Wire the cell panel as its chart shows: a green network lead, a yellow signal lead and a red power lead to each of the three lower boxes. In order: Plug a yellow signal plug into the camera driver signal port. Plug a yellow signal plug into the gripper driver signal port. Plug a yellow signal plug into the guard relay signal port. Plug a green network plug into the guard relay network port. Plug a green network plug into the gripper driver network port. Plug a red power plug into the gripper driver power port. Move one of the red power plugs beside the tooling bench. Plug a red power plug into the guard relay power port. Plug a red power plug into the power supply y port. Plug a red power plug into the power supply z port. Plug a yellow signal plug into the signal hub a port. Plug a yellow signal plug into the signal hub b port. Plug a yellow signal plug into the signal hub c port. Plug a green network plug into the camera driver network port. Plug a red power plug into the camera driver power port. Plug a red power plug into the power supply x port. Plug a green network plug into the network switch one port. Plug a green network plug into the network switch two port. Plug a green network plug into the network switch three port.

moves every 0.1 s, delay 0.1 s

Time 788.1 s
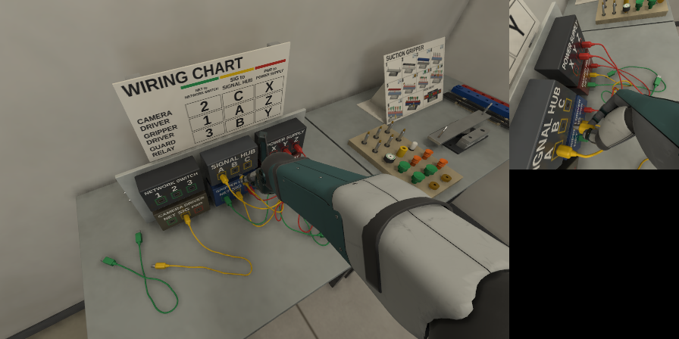C548 R497633355427557539568568528000t516537624i516557625m507545564e541542249 E553549

R493504511500500500500
hold
hold
hold
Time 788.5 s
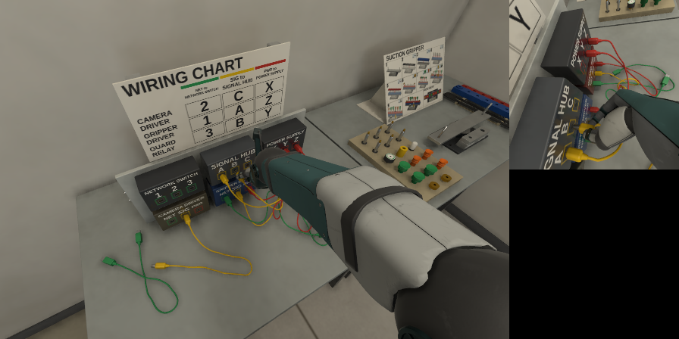C548 R494635358427557539568568527000t516537624i516557625m507545564e539544254 E553549

R500500500
hold
hold
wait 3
R500501501500501501500
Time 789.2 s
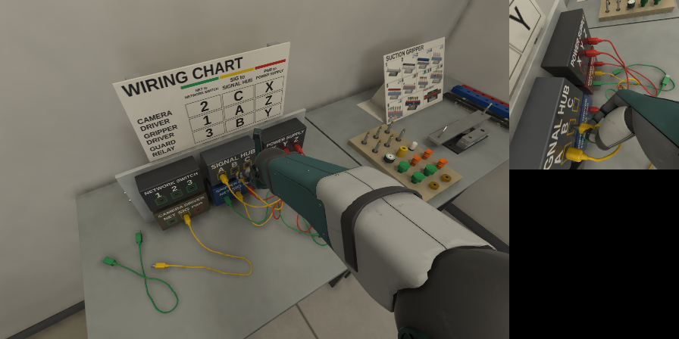C548 R494635359427556539568568528000t516537624i516557625m507545564e539544254 E553549

R499502501500502501500
R499502501
hold
hold
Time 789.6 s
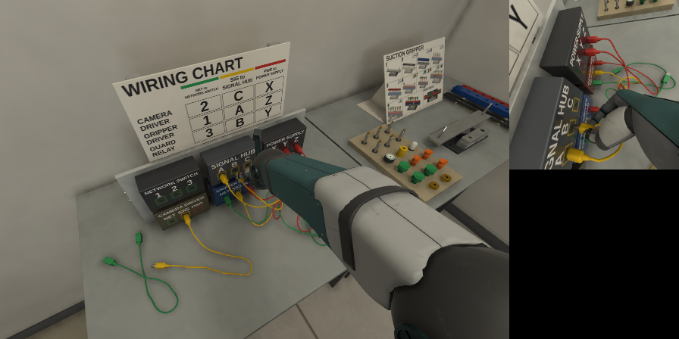C548 R494635359427556540567569526000t516537624i516557625m507545564e539545255 E553549

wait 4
R500499499
hold
R499500499
hold
R499501501
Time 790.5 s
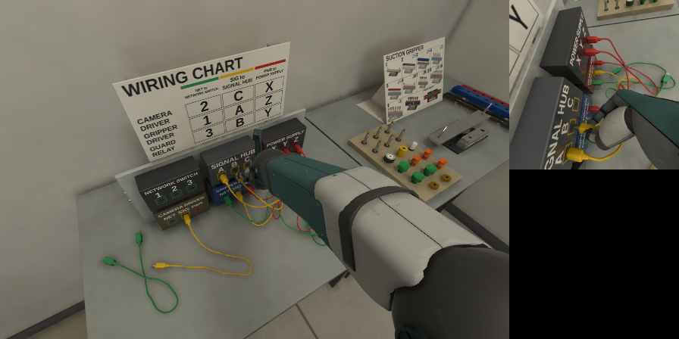C548 R493635359427556540567569526000t516537624i516557625m507545564e539545255 E553549

hold
R500500501
R499499501
hold
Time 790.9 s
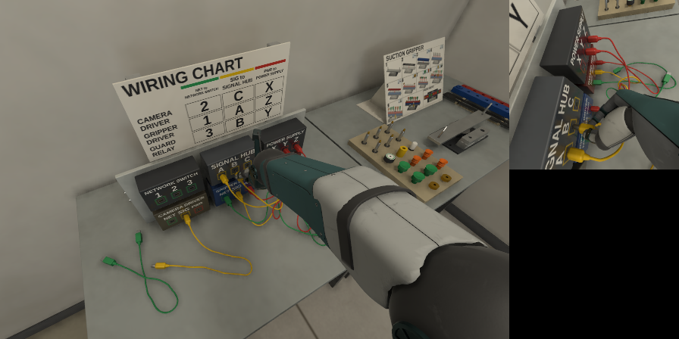C548 R493635359427556540567569526000t516537624i516557625m507545564e538545255 E553549

hold
R500499501
R500499502
R500499502
R500500502
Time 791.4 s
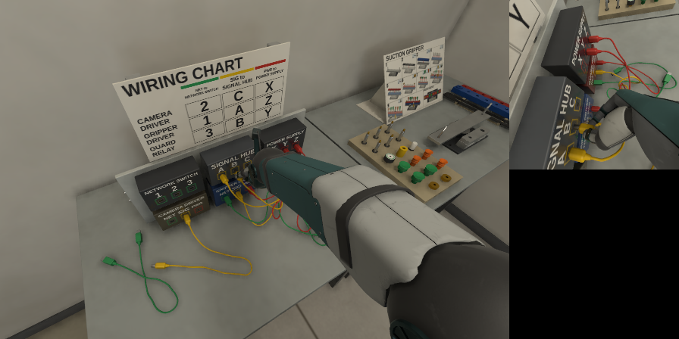C548 R493635360427556540567569526000t516537624i516557625m507545564e538545255 E553549

hold
hold
R499500501
hold
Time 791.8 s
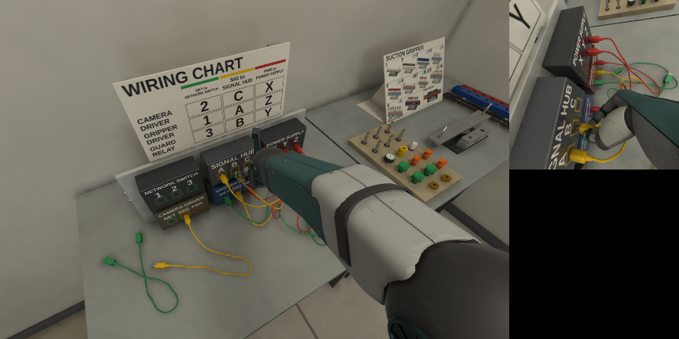C548 R493635360427556540567569527000t515537623i516557625m507545564e538545256 E553549

R498500501
hold
R499500502500500500500
hold
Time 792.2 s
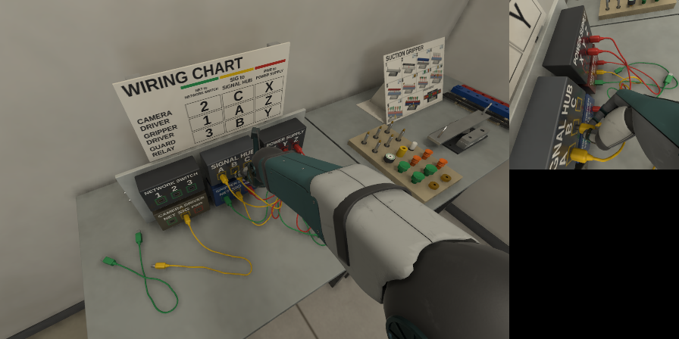C548 R493635360427556540567569526000t515537623i516557625m507545564e538546256 E553549

R499501502
R498501502
R500500500
hold
